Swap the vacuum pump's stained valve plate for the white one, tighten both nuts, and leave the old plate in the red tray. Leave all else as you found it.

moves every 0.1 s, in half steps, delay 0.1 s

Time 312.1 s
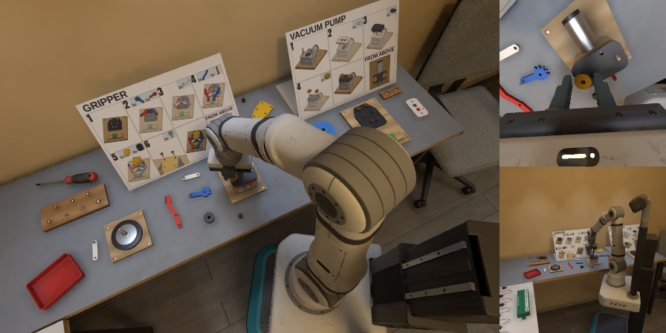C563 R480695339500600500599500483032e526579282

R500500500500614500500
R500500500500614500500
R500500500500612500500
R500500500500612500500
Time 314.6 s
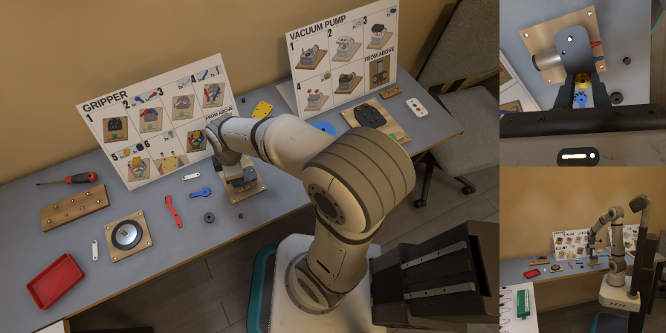C563 R480695338500600499534499406024e526579282

R501500502500392500500
R501500502500390500500
R501498502500390500500
R500498503500390500500
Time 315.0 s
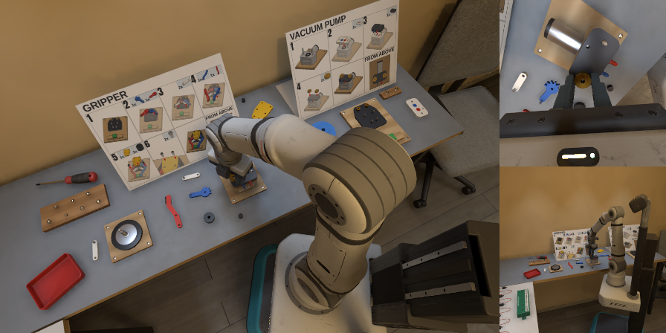C563 R480695338500600500591499459024e526579282

R500498503500392500500
R500498503501392502500
R500498503501390502500
R500498503500390500500
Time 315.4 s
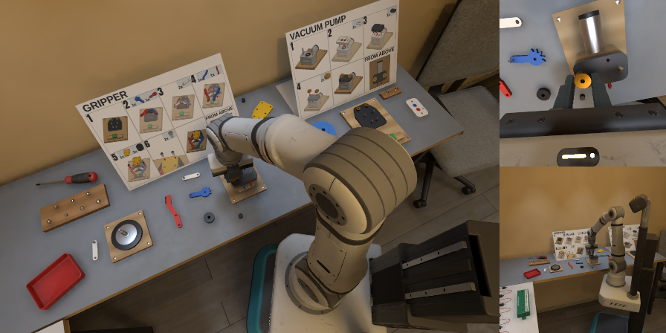C563 R480695338500600500593500537024e526579282

R500498503500390500500
R498498501501390502500
R497498502501392502500
R497498502501392502500
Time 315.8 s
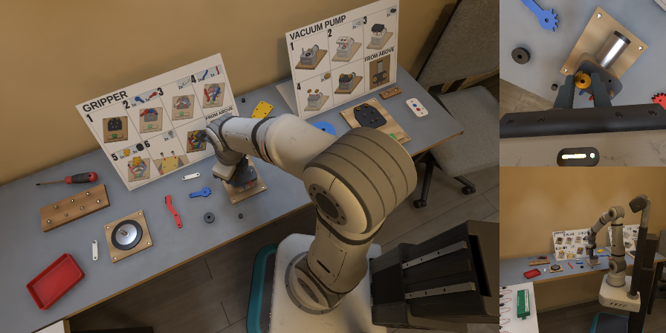C563 R480695339500600500537500593024e526579282

R498498501500390500500
R498500501500390500500
R498500501501390502500
R498500501501392502500
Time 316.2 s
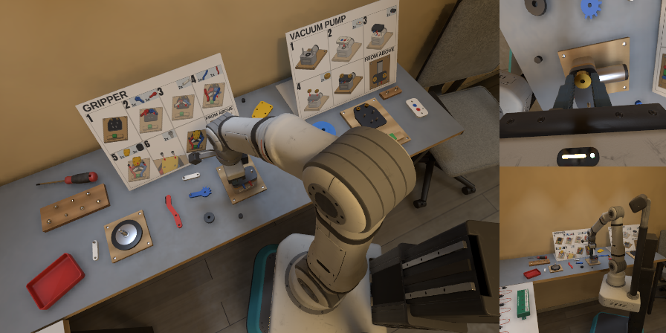C563 R480695339500600500458500591024e526579282

R497498500500398500500
R499496498500436500500
R499494498500476500500
hold
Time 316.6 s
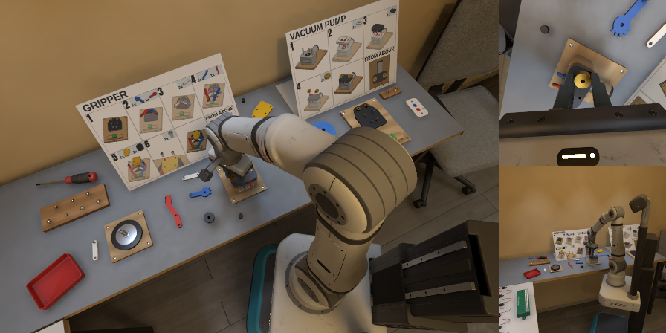C563 R480695339500600500415500553024e526579282

hold
hold
R500486500
R504474505498502501500
R517476520500512503500
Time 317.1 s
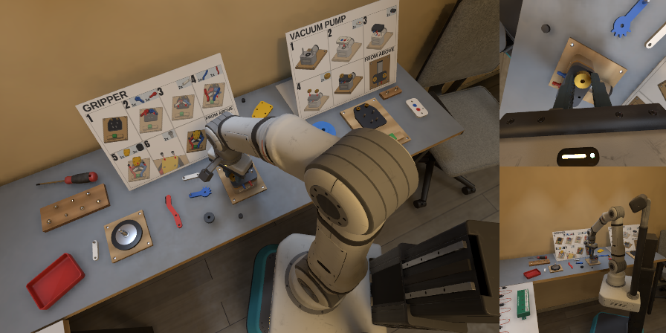C563 R480693339500600500415500552024e527579281

R536488538500524500500
R550496555500548500500
R560500565502570499500
R567500570500580497500
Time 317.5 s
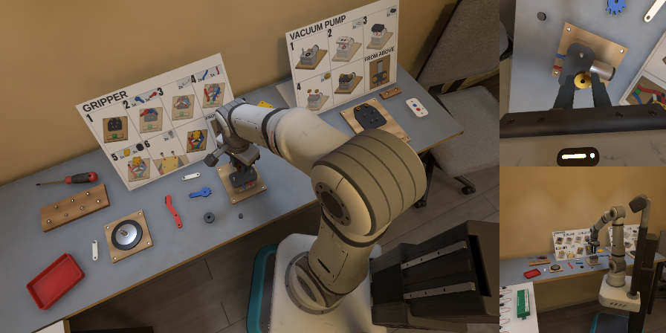C563 R486690346499600500427499568024e528579281

R567500570500580497500
R561506567500578500500
R555516561500576500500
R543542548500576497500
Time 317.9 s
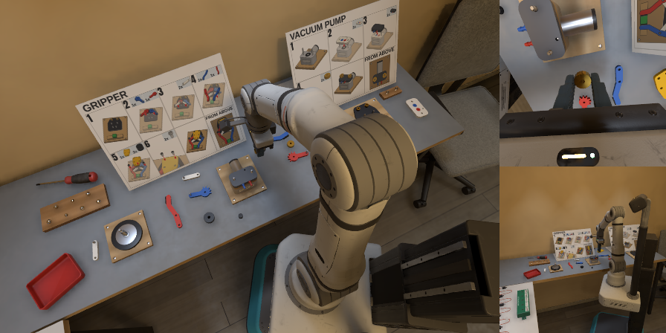C563 R500691361499600500476500597024e528580289

R529568533500576497500
R515582517502564499500
R505578506500548500500
R501564502500528500500
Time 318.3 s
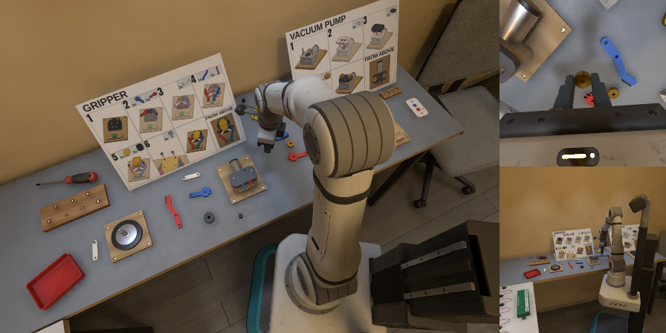C563 R507703368500600500529500596024e527583301

R501546502
R502526499
R499512498
hold
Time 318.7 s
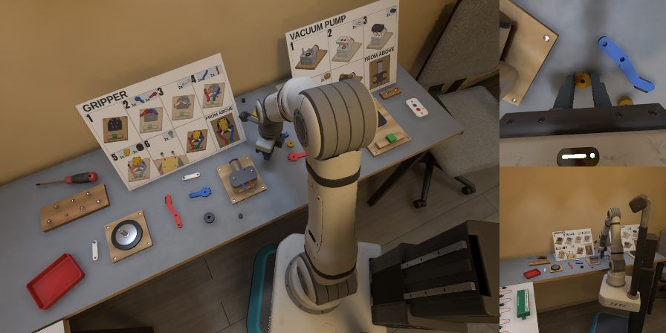C563 R507714369500600500540500591024e525586309

R500502500
hold
hold
R500500500
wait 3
R500500500500500500514
R500500500500500500511
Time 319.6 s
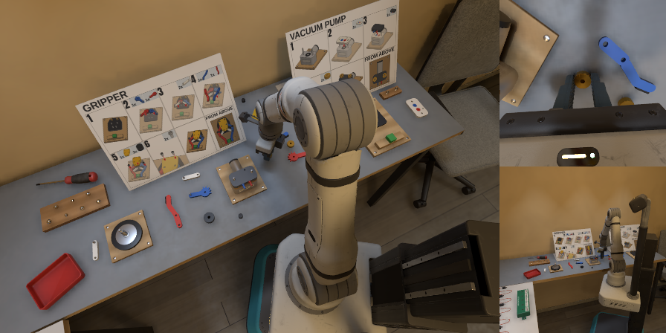C563 R507714369500600500540500592024e524586309

hold
hold
R500494500
R500482500
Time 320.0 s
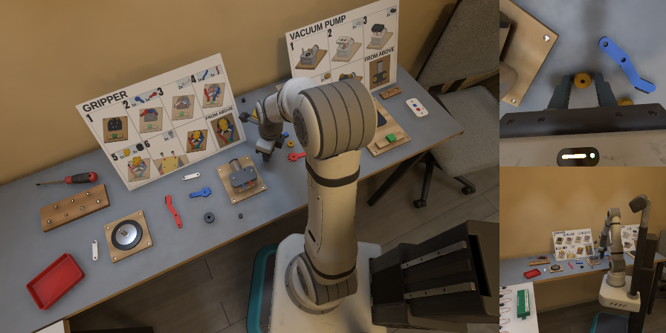C563 R507714369500600500540500592035e524586309

R500462500
R500438500
R496420495500506500540
R488416484500522500540
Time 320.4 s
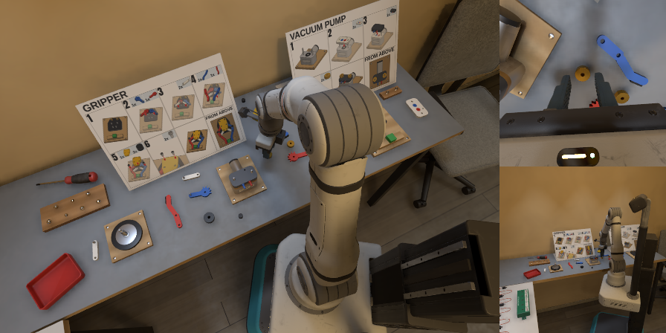C563 R507706369500600500540500592035e526584303

R476428468500538500540
R459454448500550500540
R447478432500556500540
R443492425498558501540
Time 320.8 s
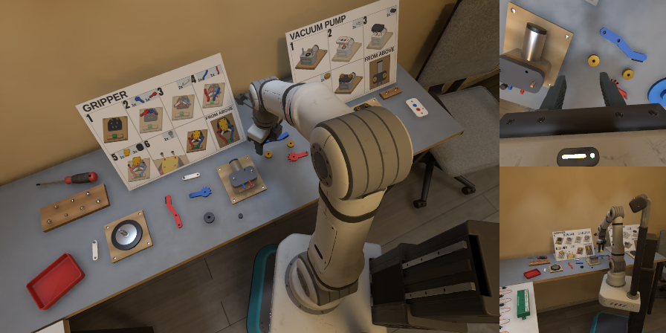C563 R502692362500600501562499579054e528580290

R445498426498554501533
R451500437498544501500
R460500450498532501500
R472502466498518501500
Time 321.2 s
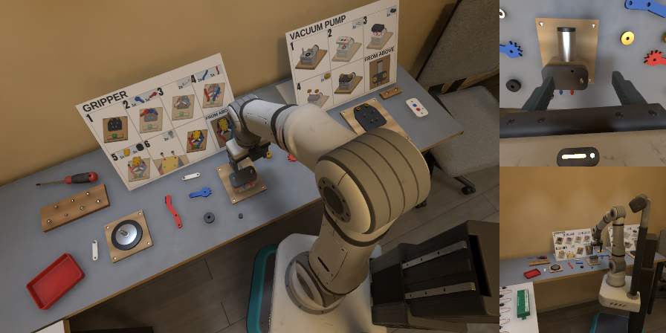C563 R491690347500600501587499550090e529579281

R483500480
R493500490
hold
hold
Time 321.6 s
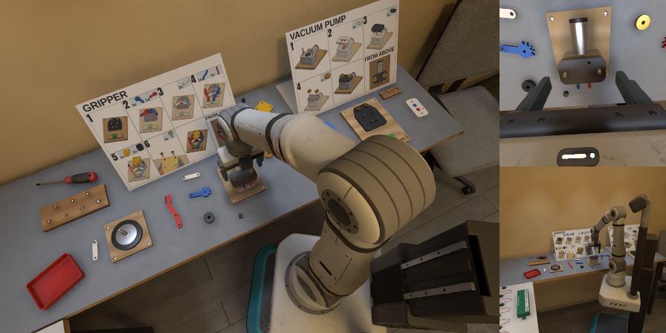C563 R487691342500600500591500543096e530578278

hold
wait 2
R498502501
hold
hold
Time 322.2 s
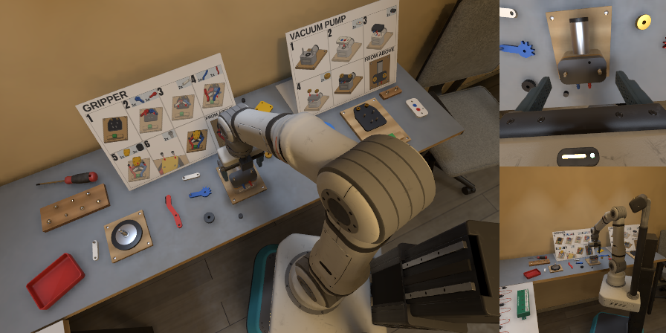C563 R487691342500600500590500543096e530578279

hold
R500514500
R499528498
R499536498
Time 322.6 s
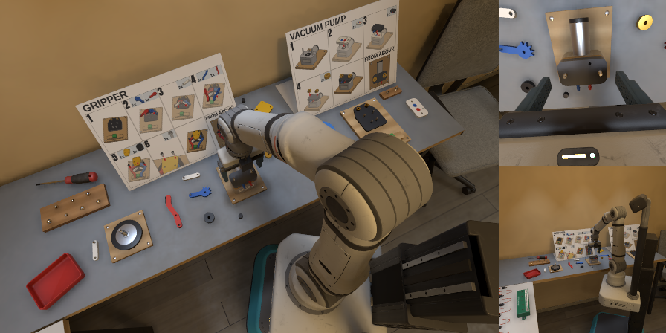C563 R487693342500600500590500543096e529579279

R499534498
R499530498
R499520498
R500510500
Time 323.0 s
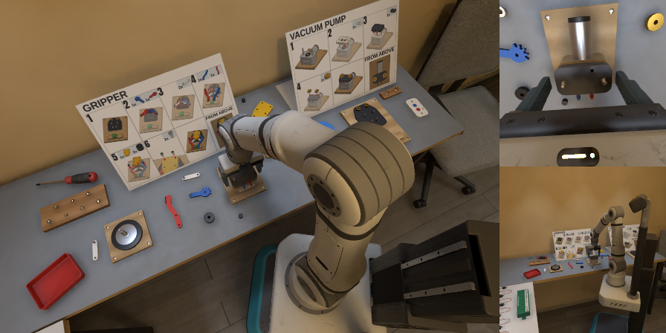C563 R486700341500600500590500543096e526579284

hold
hold
R500500500500500500476
hold
hold
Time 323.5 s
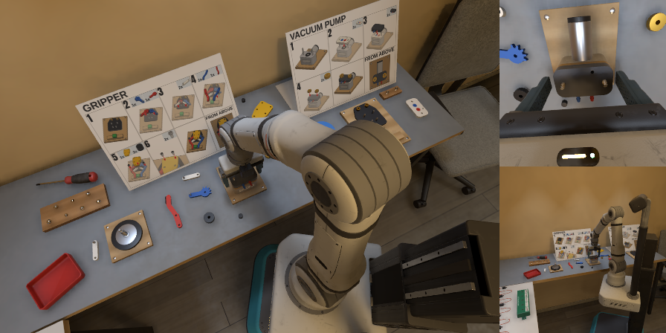C563 R486701341500600500590500543096e526579284

hold
hold
hold
R499498498
R500488500
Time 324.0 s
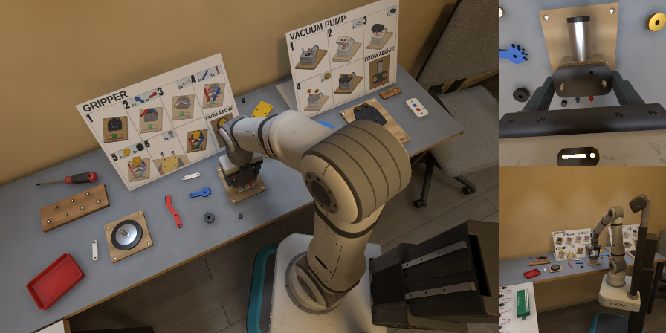C563 R487701342500600500590500543082e526579285

R500476500
R500466500
R498462501
R500468500
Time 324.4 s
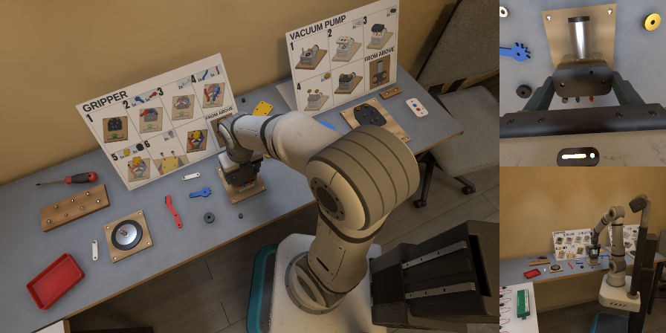C563 R487696342500600500590500543082e527579282

R500478500
R500488500
hold
hold
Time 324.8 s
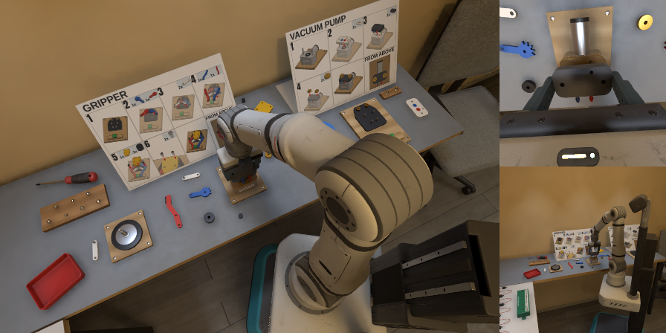C563 R486691342500600500590500543082e529578279

R500500500
R503500500
R515498504
R533498508
R558500512
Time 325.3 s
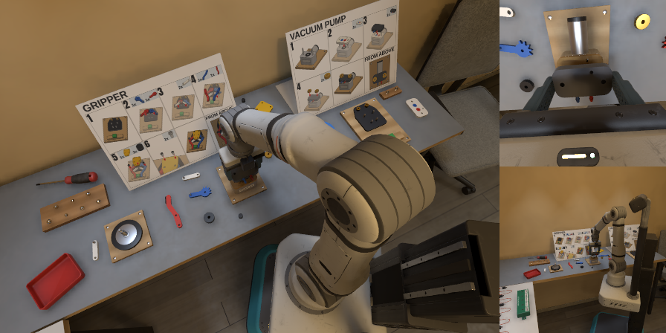C563 R489691342500600500590500543082e530578279

R581500515
R595500517
R599500519
R596502519
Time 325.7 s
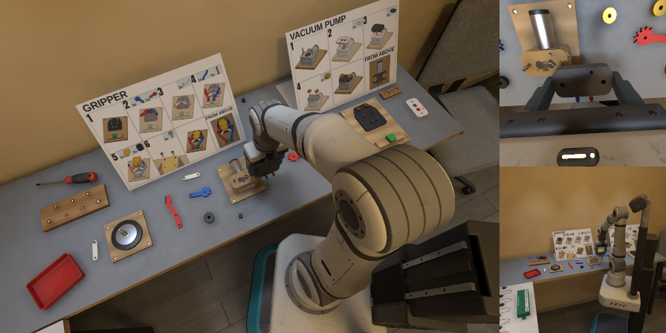C563 R506691346499600500590501543082e533578276

R590510518
R574538513
R552568509
R528582504500500497500
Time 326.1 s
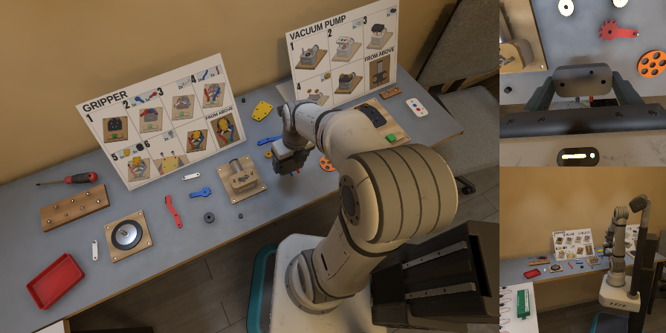C563 R523697349499600500590501543082e534578277

R512580503
R503566500
R500548500
R500528500
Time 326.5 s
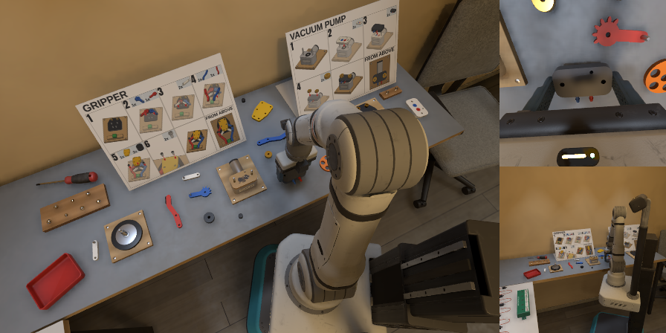C563 R525713349500600500590500543082e533580291

R500514500
hold
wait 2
R502500499500500500514
R502500499500500500512
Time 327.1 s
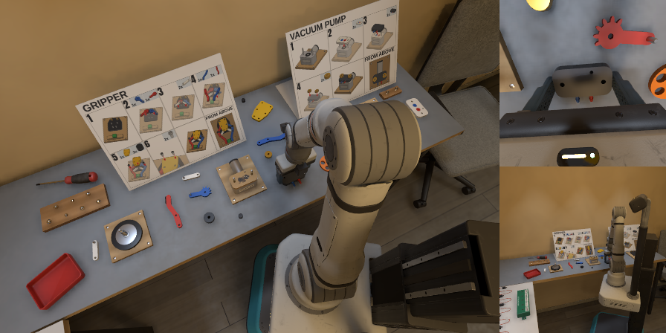C563 R525715349500600500590500543082e532581295

hold
hold
R500492500
R500474500
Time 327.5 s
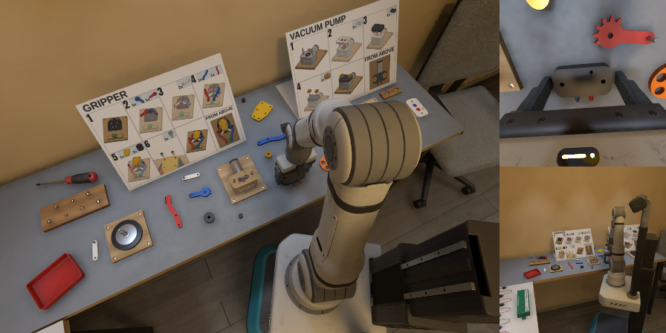C563 R526715349500600500590500543094e533581295

R498450501500500500503
R496424501
R483412497
R464416492
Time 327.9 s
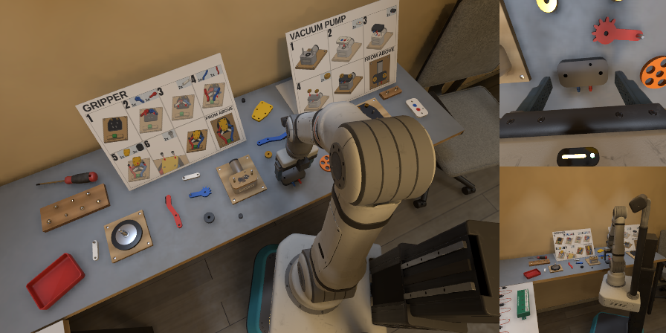C563 R525708349500600500590500543094e534579286

R439438488
R415466486
R401488481
R396498480
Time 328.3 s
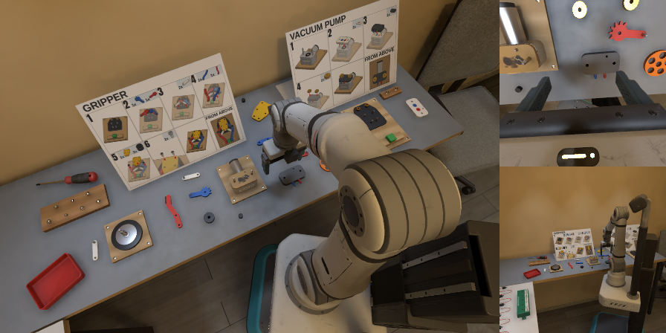C563 R516692347500600500590499543097e534578275

R401500481
R413502482
R433502487
R455502489
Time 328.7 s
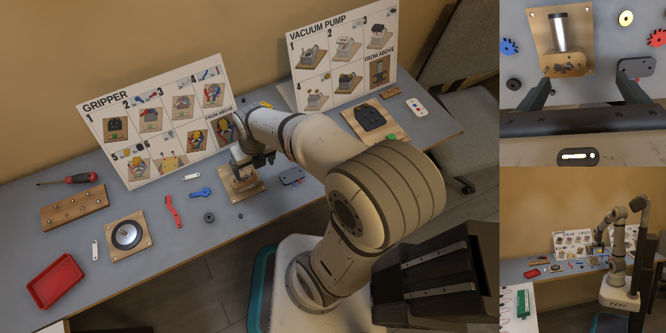C563 R493691343501600500590499543097e531578278

R474500495
R489500498
hold
hold
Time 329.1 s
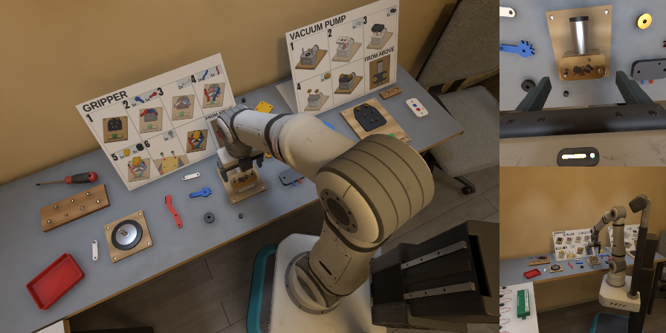C563 R487691341500600500590500543097e529578279

R500516500
R498532501
R498544501
R500544500
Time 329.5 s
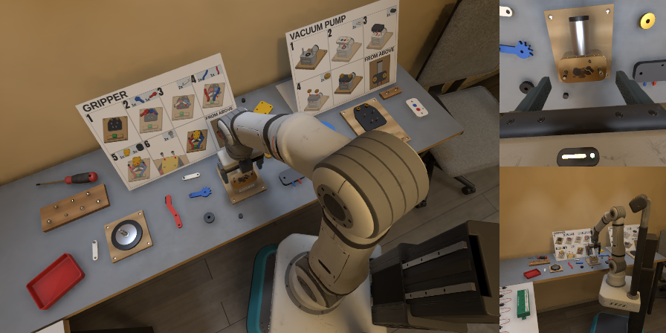C563 R487695341500600500590500543097e528579281

R502536499
R500526500
hold
R500504500
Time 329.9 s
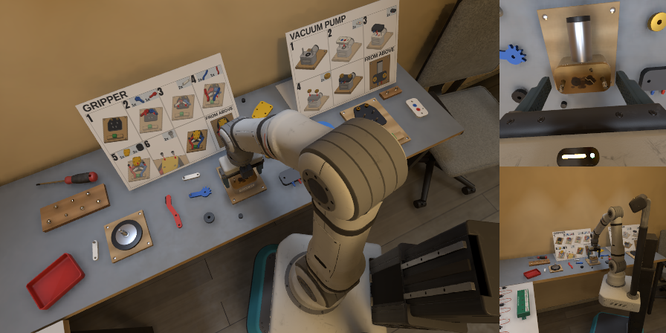C563 R487702342500600500590500543097e525580286

hold
R500500500500500500476
hold
hold
hold
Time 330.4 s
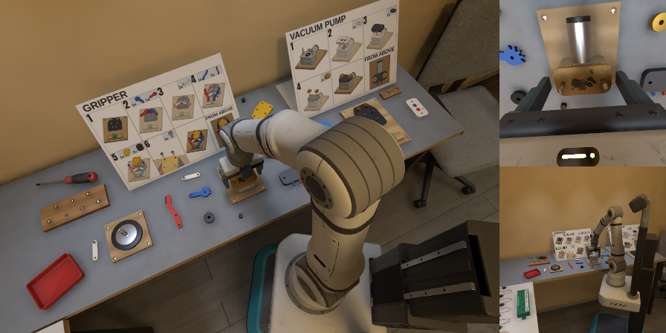C563 R486703341500600500590500543094e524580286

hold
hold
R499492498
R500480500
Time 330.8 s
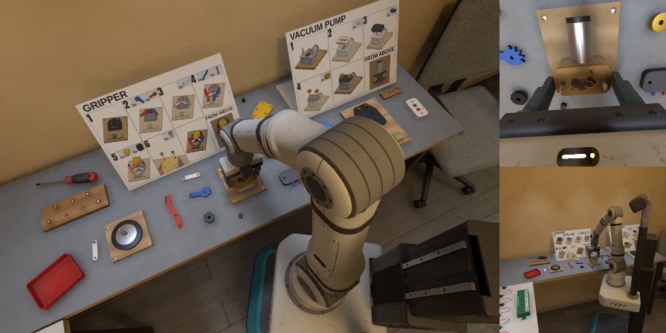C563 R487703342500600500590500543082e524580286

R500466500
R498454501
R498456501
R500466500
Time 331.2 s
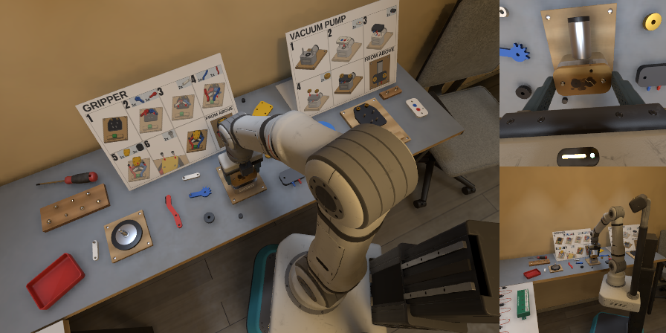C563 R486697342500600500590500543081e527579282

R500480500
hold
R500498500
hold
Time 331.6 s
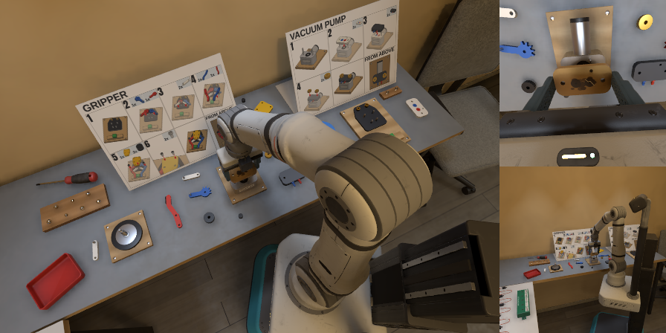C563 R486692342500600500590500543081e529579279

hold
R488490494
R471482484
R445482469500498500500
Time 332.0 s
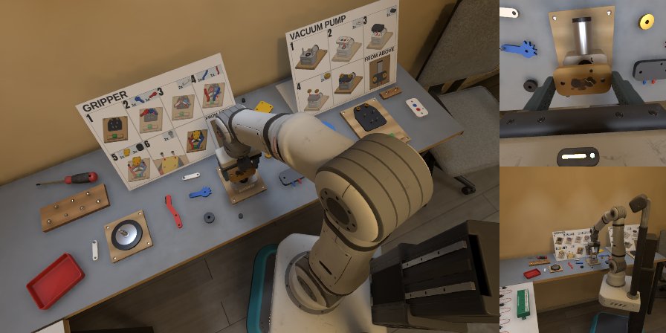C563 R485690341500600500590500543081e529579279

R422488458500496500500
R409496450500494500500
R405500446498492501500
R403498445498490501500
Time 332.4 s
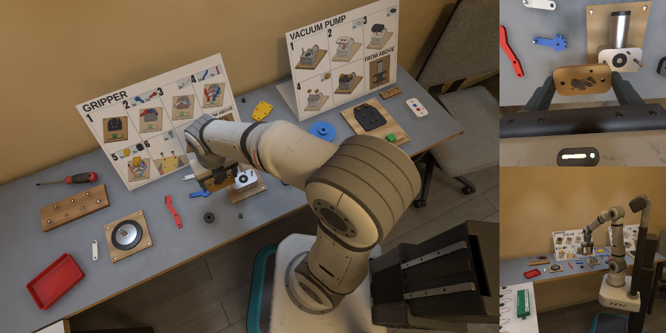C563 R468688331501600500589499546081e526579279

R403498445498490501500
R402500448500490503500
R402502448500490503500
R401502446498490501500
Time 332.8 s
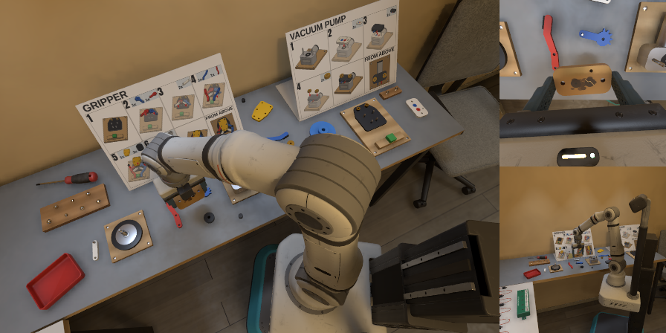C563 R450688321501600500586499551081e518580280

R401502443498490501500
R403500445498490501500
R404498447498490501500
R401500446500490503500
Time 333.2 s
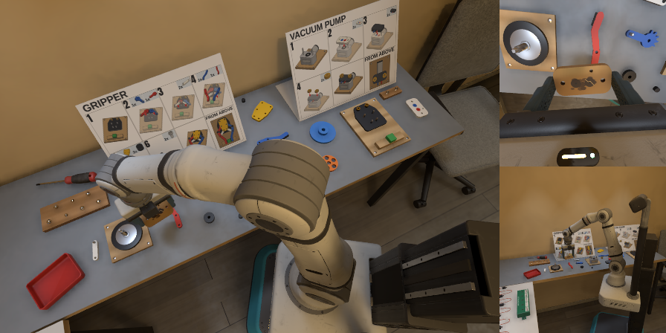C563 R427688308501600500581499558081e505583281

R403502445501492502500
R403500445500492500500
R401500446498490501500
R402502448498490501500
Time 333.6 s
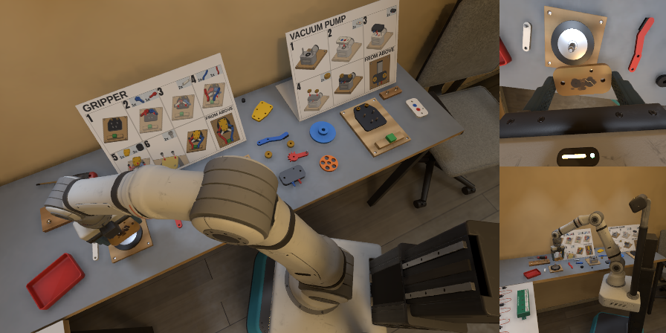C563 R406688296501600500577499563081e491589279

R403502449498490501500
R402500448501490502500
R401500446501490502500
R404500444498492501500
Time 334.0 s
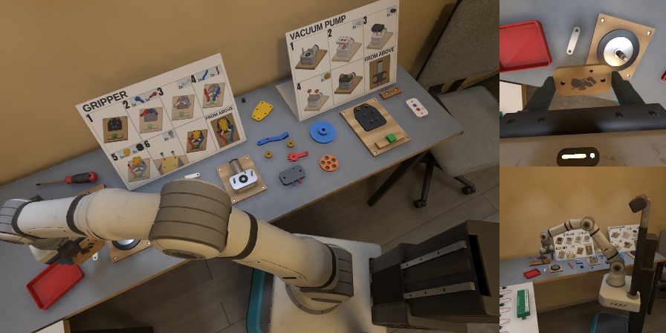C563 R386688285501600501572499569081e475599276

R404502444498492501500
R405510446
R410522449
R427540462500498500500
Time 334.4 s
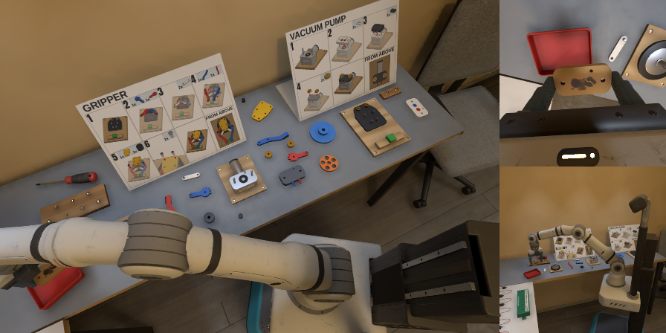C563 R365690273501600500569499572081e459614272

R451552474
R473548487500500503500
R489532495
R499516498
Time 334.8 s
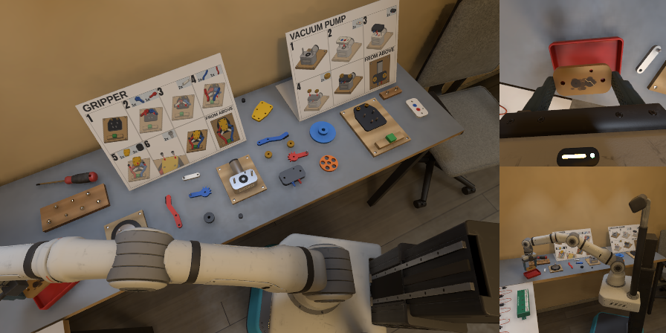C563 R356700268500600500569500573081e448629269

hold
hold
hold
R502510506
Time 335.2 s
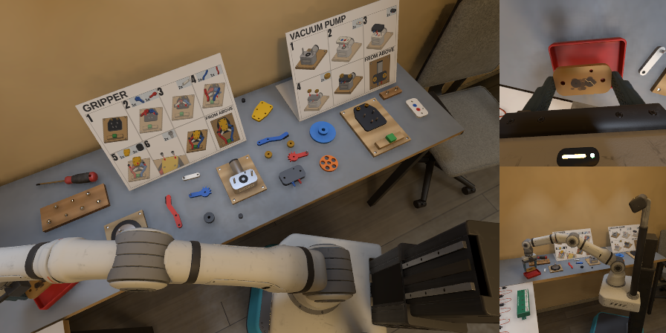C563 R356701268500600500569500573081e448629269

R505524511
R508540514
R508546511
R505546506
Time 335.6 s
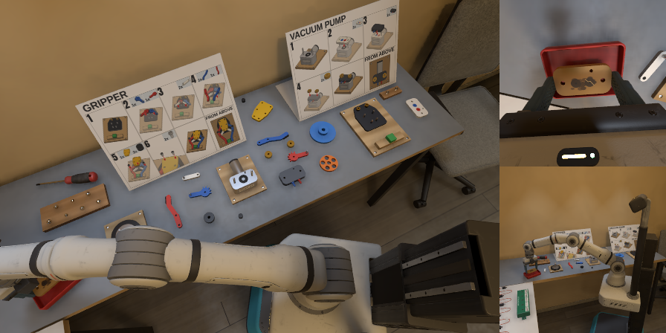C563 R357707270500600500569500573081e448629270

R501536502
R500522500
R500512500
hold
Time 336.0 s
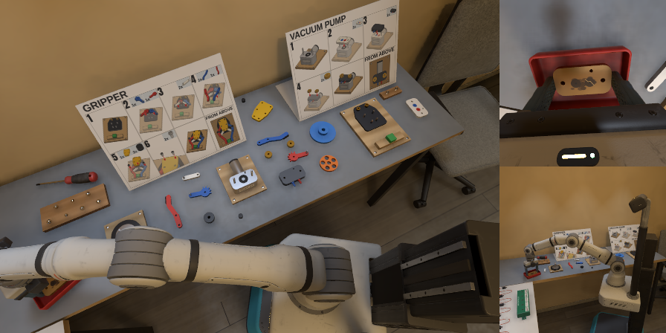C563 R357714270500600500569500573081e447631270

hold
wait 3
R503500500500500500514
R503500500500500500506
hold
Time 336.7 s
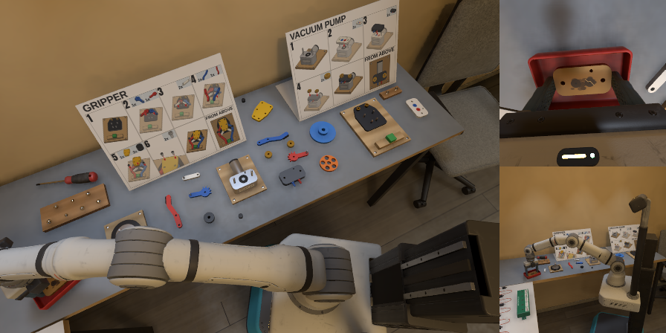C563 R357714271500600500569500573081e447631270

hold
hold
hold
R500490500
R500472500
